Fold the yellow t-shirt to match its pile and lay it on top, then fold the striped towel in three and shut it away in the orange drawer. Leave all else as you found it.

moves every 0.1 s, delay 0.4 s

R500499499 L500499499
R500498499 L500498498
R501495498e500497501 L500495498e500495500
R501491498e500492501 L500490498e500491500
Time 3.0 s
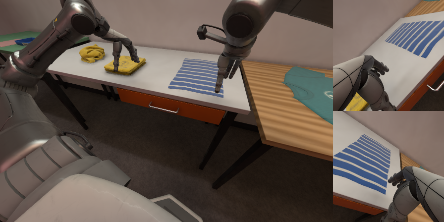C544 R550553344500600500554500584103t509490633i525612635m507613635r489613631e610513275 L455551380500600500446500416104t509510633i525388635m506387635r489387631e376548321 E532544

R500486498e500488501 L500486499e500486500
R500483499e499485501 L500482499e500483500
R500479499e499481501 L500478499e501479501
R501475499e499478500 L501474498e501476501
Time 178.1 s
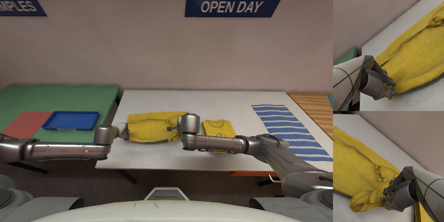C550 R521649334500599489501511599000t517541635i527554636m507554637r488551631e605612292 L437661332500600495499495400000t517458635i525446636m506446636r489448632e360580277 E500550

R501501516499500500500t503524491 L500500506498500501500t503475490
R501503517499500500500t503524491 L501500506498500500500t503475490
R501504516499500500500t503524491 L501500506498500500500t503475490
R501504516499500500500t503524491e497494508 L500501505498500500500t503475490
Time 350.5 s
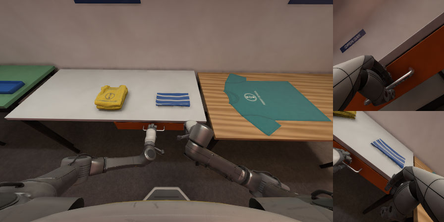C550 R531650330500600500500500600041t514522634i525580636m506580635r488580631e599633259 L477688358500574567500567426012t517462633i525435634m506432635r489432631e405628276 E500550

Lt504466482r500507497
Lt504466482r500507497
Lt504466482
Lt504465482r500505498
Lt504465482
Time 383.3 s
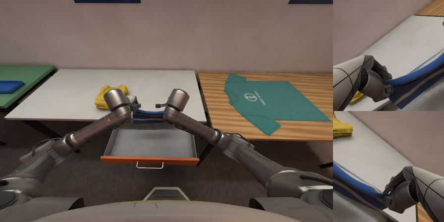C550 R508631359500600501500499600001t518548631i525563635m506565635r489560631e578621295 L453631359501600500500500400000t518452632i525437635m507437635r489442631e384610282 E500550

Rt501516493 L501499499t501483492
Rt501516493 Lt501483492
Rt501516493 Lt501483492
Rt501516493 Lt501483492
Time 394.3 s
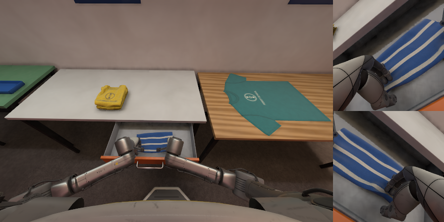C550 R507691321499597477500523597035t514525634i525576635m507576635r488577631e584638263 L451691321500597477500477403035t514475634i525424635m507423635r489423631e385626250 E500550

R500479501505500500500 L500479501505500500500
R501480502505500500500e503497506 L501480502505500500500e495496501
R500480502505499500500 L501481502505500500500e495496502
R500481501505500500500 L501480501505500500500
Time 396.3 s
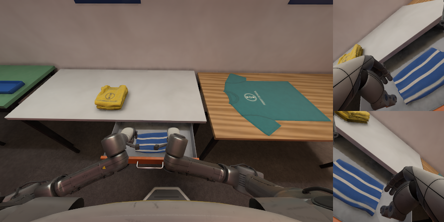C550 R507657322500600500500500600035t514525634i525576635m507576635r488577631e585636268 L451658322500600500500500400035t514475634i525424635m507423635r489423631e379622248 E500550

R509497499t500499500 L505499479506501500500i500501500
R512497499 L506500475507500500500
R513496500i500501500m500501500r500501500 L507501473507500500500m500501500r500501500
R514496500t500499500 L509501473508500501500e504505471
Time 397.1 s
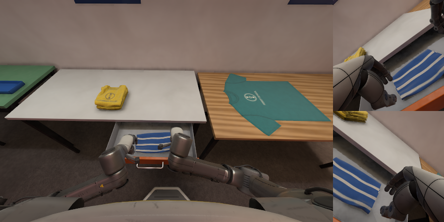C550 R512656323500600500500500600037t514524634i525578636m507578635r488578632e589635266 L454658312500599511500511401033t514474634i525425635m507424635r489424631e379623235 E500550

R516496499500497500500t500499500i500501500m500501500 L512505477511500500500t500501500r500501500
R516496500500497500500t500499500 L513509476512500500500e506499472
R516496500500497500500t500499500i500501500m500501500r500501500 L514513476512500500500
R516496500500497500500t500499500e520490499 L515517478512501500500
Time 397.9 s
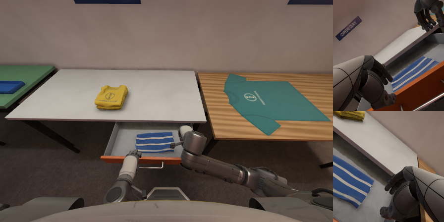C550 R524653323500600500496500600041t514522634i525579636m507580635r488580632e601631264 L462661294499592538500538408030t515472634i525426635m507426635r489425631e384624212 E500550

R521495500500496500500i500501500m500501500r500502500 L515521496509501499500t500502500i500499500
R522495500500496500500t500499500i500501500m500501500 L514522499508500499500
R523494500501496500500t500499500i500501500m500501500e527481493 L513523500507500500500
R522494500500496500500t500498500i500502500m500502500r500501500 L509523502505500500500
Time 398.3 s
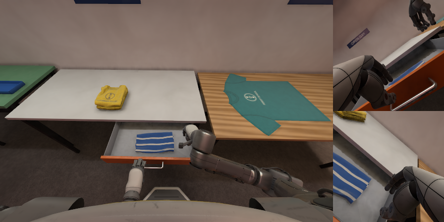C550 R530652323500600500491500600042t514522634i525580636m507580635r488581632e610626262 L468667288499585553500553415028t515471634i525427635m507426635r489425631e389626206 E500550

R519495500500496500500i500501500m500501500 L505521504503500500500
R515495500500497500500i500501500m500501500r500501500 L501518508
R512496500500498500500 L500514512
R508497499 L499511511m500499500
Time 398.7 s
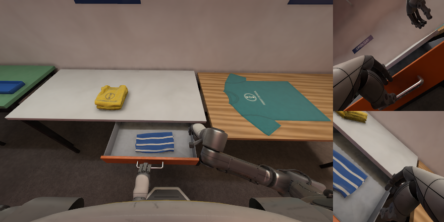C550 R540650324500600500485500599045t514520634i525582636m507582635r488583632e621619259 L475678287500576565500565424029t515472634i525426635m507427635r489425631e396631208 E500550

R505498499500499500500 L499507508
L499503504
hold
hold
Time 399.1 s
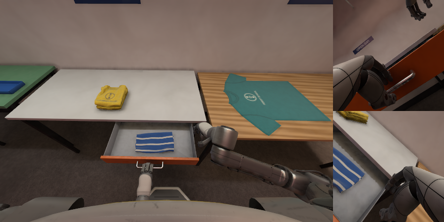C550 R547648324500600500480500598048t513519634i525583636m507583635r488583632e628613257 L476685290500574567500567426030t515473634i525426635m507427635r489425631e399634212 E500550

hold
hold
hold
R499500500
hold
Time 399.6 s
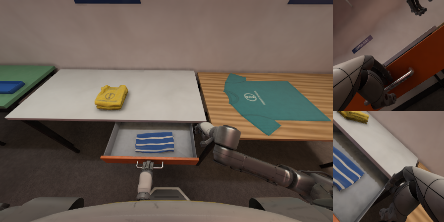C550 R548647324500600500479500598048t513519634i525583636m507583635r488583632e629611256 L476687293500574567500567426030t515473634i525426635m507426635r489425631e400634214 E500550

L500500500
R499499499
hold
Lt500499500i500502500m500501500r500502500
Lt501496500i500504500m500504500r500504500
Li500502499m500501500
Lt501483496i499509498m500504499
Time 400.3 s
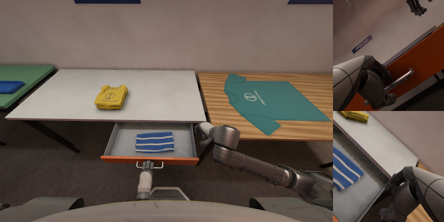C550 R548648324500600500479500598048t513519634i525583636m507583635r488583632e629612256 L476688293500574567500567426030t515473634i525426635m507426635r489425631e400634214 E500550

Lt500499500i500501500m500502500
Lt500494498i500503499
Lt501485495i499508498m500505499r500504500
Lt503471488i498516494m499509497r500505500
Lt504467484i498518493m499510496
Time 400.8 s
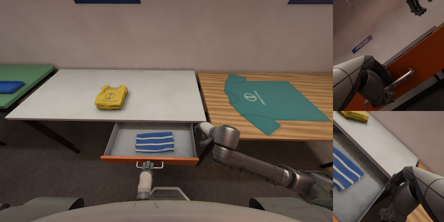C550 R548648324500600500479500598048t513519634i525583636m507583635r488583632e629612256 L476688293500574567500567426021t516466633i525431634m507428635r489429631e400634214 E500550

Lt504467484i498518493m500509497r500503500
Lt503468483r500503500
Lt504467483i498519492m500508497r500504500
Lt504467483i498520492m499508497r500506498
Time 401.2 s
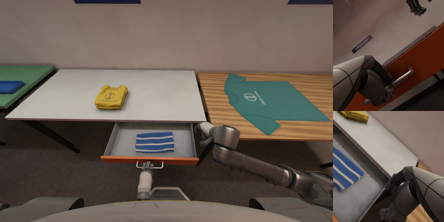C550 R548648324500600500479500598048t513519634i525583636m507583635r488583632e629612256 L476688293500575567500567425007t517459632i524437633m506435633r489432631e400634214 E500550

Lt504467482r500507497
Lt504466482
Lt504466482r500505498
Lt504466482
Lt504466482
Lt504466482
Lt504466482
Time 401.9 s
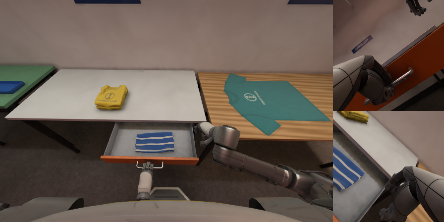C550 R548648324500600500479500598048t513519634i525583636m507583635r488583632e629612256 L476688293500574567499567426005t517459632i523438634m506437634r489436631e400634214 E500550

Lt503466482
Lt504466481i499518491m500508496r500506498
L500498501t504466481
L500498502t504466482
L500498505t504466482
L500499507t504466482i496517492
L500499509t504465482
L500498511t504466482
L500498514t504466482i498518492
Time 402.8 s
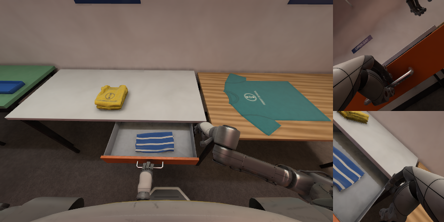C550 R548647324500600500479500598048t513519634i525583636m507583635r488583632e629612256 L476688293500574567499567426005t517459632i526438634m506437633r489437631e400634214 E500550

L500498516t504466482
L500498519t504466482
L500498521t504466482
L500498523t504466482
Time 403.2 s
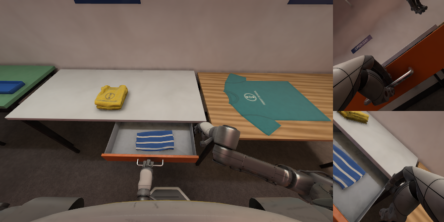C550 R548648324500600500479500598048t513519634i525583636m507583635r488583632e629612256 L476688297500574567499567426005t517459632i523438634m506437633r489437631e400635216 E500550

L500498524t504466482
L500499524t504466482
L500498523t504466482
L500498523t504466482
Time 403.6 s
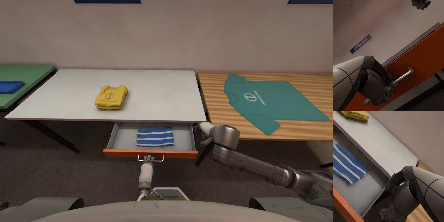C550 R548647324500600500479500598048t513519634i525583636m507583635r488583632e629612256 L476688303500574567499567426005t517459632i524438634m506437633r489437631e401636220 E500550

L500498524t504466482
L500498524t504466482
L500498523t504466482
L500498523t504466482
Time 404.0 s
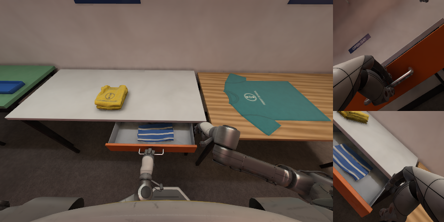C550 R548648324500600500479500598048t513519634i525583636m507583635r488583632e629612256 L476688313500574567499567426005t517459632i524438634m506437633r489437631e403637226 E500550

L500498524t504466482
L500498523t504466482
L500498523t504466482
L500498523t504466482
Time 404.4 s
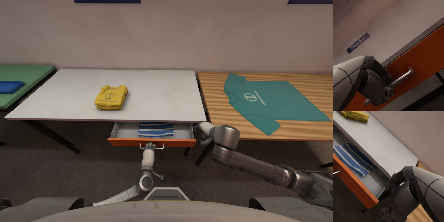C550 R548648324500600500479500598048t513519634i525583636m507583635r488583632e629612256 L477688324500574567500567426005t517459632i524438634m506437633r489437631e405638232 E500550

L500498523t504466482
L500498522t504466482
L500498521t504466482
L500498520t504466482
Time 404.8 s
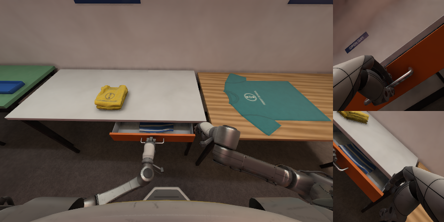C550 R548648324500600500479500598048t513519634i525583636m507583635r488583632e629612256 L477688334500574567499567426005t517459632i524438634m506437633r489437631e407639238 E500550

L500498518t504466482
L500498515t504466482
L500498513t504466482
L500498511t504466482
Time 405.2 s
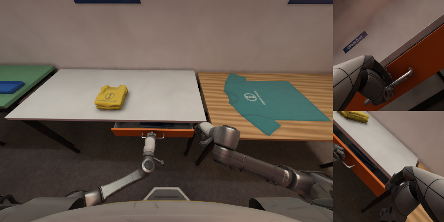C550 R548648324500600500479500598048t513519634i525583636m507583635r488583632e629612256 L477688344500574567499567426005t517459632i524438634m506437633r489437631e409639244 E500550

L500498509t504466482
L500498507t504466482
L499498506t504466482
Lt504466482
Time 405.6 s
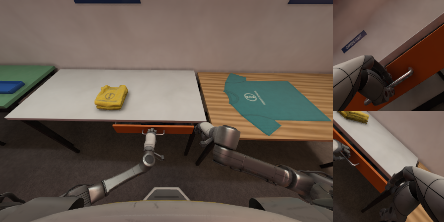C550 R548648324500600500479500598048t513519634i525583636m507583635r488583632e629612256 L477688350500574567499567426005t517459632i524438634m506437633r489437631e411639249 E500550

Lt504466482
Lt504466482
Lt504466482
Lt504466482
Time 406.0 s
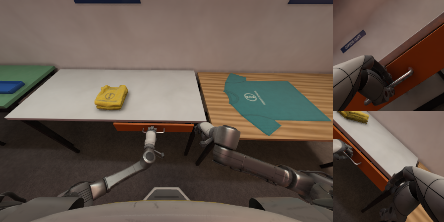C550 R548647324500600500479500598048t513519634i525583636m507583635r488583632e629612256 L477688354500574567499567426005t517459632i524438634m506437633r489437631e411639251 E500550

L500498501t504466482
L500498502t504466482
L499498503t504466482
L499498503t504466482
L499498504t504466482
L499498503t504466482
L499498503t504466482
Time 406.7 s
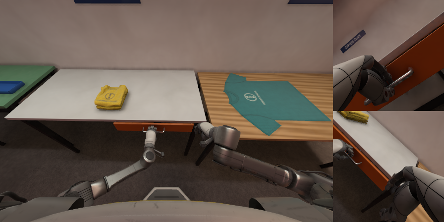C550 R548647324500600500479500598048t513519634i525583636m507583635r488583632e629612256 L477688355500574567499567426005t517459632i524438634m506437633r489437631e412639252 E500550

L500498502t504466482
L500498502t504466482
L499498502t504466482
L499498502t504465482
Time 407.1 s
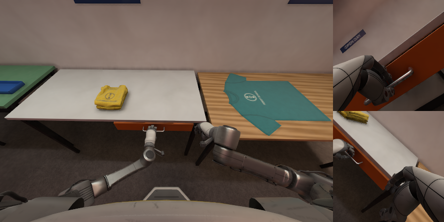C550 R548648324500600500479500598048t513519634i525583636m507583635r488583632e629612256 L477688356500574567499567426005t517459632i524438634m506437633r489437631e412639253 E500550

L499498502t504465482
L500498502t504465482
L500498502t504465482
L499498502t504465481m500507497
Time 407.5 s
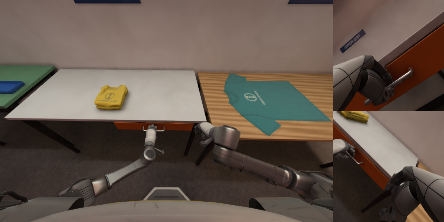C550 R548647324500600500479500598048t513519634i525583636m507583635r488583632e629612256 L477688357500574567499567426005t517459632i524438634m506437633r489437631e413639254 E500550

L499498503t504465481
L499498504t504465481
L500498505t504464481i498516492
L500498505t505464481i498515493m499505498
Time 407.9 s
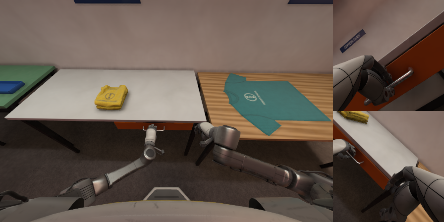C550 R548647324500600500479500598048t513519634i525583636m507583635r488583632e629612256 L477688358500574567500567426005t517460632i524439634m506438633r489437631e413639255 E500550

L500498505t505463480r500503499
L500496504t505464481i497512495
L500495503t504465481m500502499
L500498498500500500500t504467483i498511495m500503499r500503499
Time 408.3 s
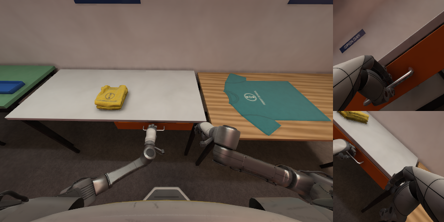C550 R548647324500600500479500598048t513519634i525583636m507583635r488583632e629612256 L477688359500574567500567426004t517461633i525441633m507439632r489439630e413639255 E500550

Lt504467483
L500497499t504466482i497515493m500506498
Lt504467483i496516493m500507498r500504498
Lt504467483i498517492m500506497
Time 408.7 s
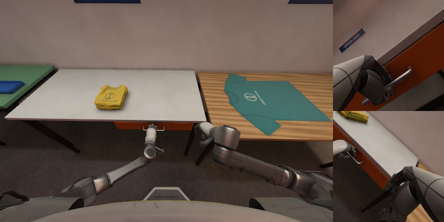C550 R548647324500600500479500598048t513519634i525583636m507583635r488583632e629612255 L477689360500575567500567425000t517458632i524444632m506442632r489440630e414639255 E500550

Lt503468483i502517492
L499499498t504467482i502517492m500504498r500503499
Lt503467482
Lt503468483m500505498
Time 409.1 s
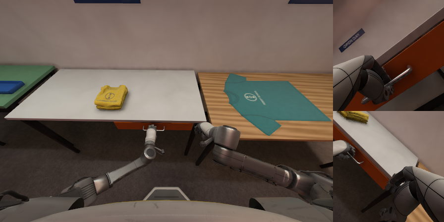C550 R548648324500600500479500598048t513519634i525583636m507583635r488583632e629612255 L477690359500575566499566425000t518455631i519444632m506444632r489440630e414639255 E500550

Lt503468483m500505498r500504499
L500499499t503468483i495518491
Lt503468483m500505498
Lt503468483i495517492m500505498r500504498
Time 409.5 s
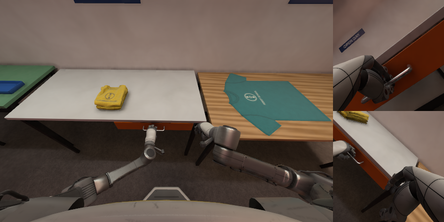C550 R548647324500600500479500598048t513519634i525583636m507583635r488583632e629612255 L477690359500575567499567425000t518453631i526445633m506445632r489441630e414639255 E500550

Lt503468482i496518491
Lt503468482m499506497
L500499499t503468482i494518491
Lt503468482i495519490
Lt503468482i496520490
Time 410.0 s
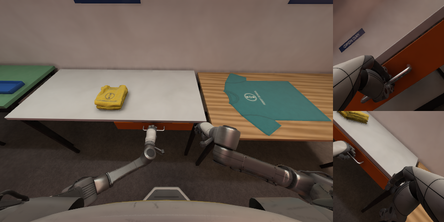C550 R548648324500600500479500598048t513519634i525583636m507583635r488583632e629612255 L477690360500575567500567425000t518452631i525444633m506446632r489442630e414639256 E500550

Lt504467481i495519490m500504498r500503499
Lt502479490i497512495m500502499r500502500
Lt500496499i500502499m500501500r500501500
Lt500501500i499500500m500499500r500499500
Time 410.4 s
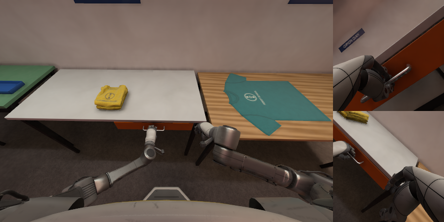C550 R548648324500600500479500598048t513519634i525583636m507583635r488583632e629612255 L477691360500575567499567425000t518451631i525444634m505447632r489442630e414639256 E500550

Li500499500
Lt500500499m500499499r500498500
Lt500500499i500499500m500498500
Lt500503499i500497499m500495500r500496500
Lt499508501i500495500m500491502r500495500
Lt498510502i500494501m501491503r500495501
Li499495502r500496501
Lt499506502i499495501m501494502r500495501
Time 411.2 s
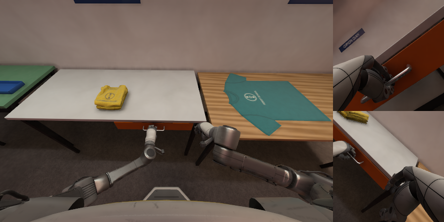C550 R548648324500600500479500598048t513519634i525583636m507583635r488583632e629612255 L477690360500575567500567425000t518454632i526442634m505445632r489440630e414639256 E500550

Lt499504501i499496500
Li500497500r500497500
Lt500502500m500498500
Lt500502500i500498500m500497500r500498500
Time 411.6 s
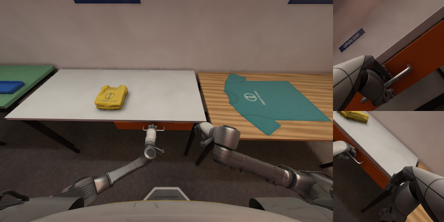C550 R548648324500600500479500598048t513519634i525583636m507583635r488583632e629612256 L477690360500575566500566425009t517462633i526436635m506436634r489435631e414639256 E500550

Lt500502500i500498500m500496500
hold
Lt500501500
Lm500496501
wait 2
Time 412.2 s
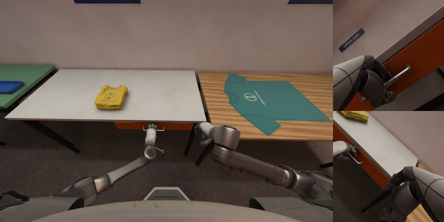C550 R548648324500600500479500598048t513519634i525583636m507583635r488583632e629612256 L477690360500575566500566425020t516468634i525431635m506432635r489430631e414639256 E500550

Lm500496501
Lm500495501
hold
Lm501495502
L499496500t500501500i500499500m501494502r500499500
L500490498
L500485496t500502500i500498500m500493501r500498500
L500484493501500500500m500493501
L499484489t500503500i500497500m500494500r500497500
L499484485500501499500m500499499
L499482484498501499500t499503500i500497500m500502499r500497500
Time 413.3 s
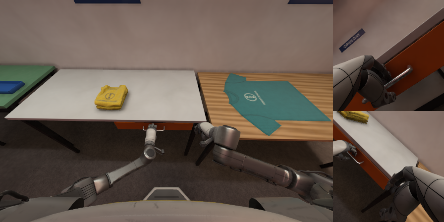C550 R548648324500600500479500598048t513519634i525583636m507583635r488583632e629612256 L477689359500575566500566425024t515470634i525429635m507429635r489428631e413639255 E500550

L498481484495501500500
L497480486493501501500t499503500i500497500m499500500r500497500
L495480486492502501500i500498500e488497491
L493479486492502500500t500503500i500498500m500498500r500498500
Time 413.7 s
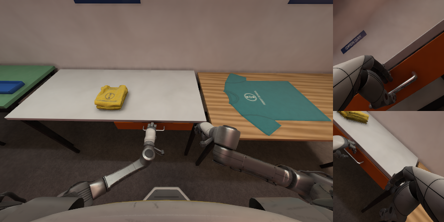C550 R548648324500600500479500598048t513519634i525583636m507583635r488583632e629612255 L477682355500575567500567425032t515472634i525426635m507421636r489426631e410639250 E500550

L491480486492502500500
L491480486492502500500t500502500i500498500m500498500r500498500
L490481487491501501500t500502500
L490481487491501501500t500502500i500497500m500498500r500497500
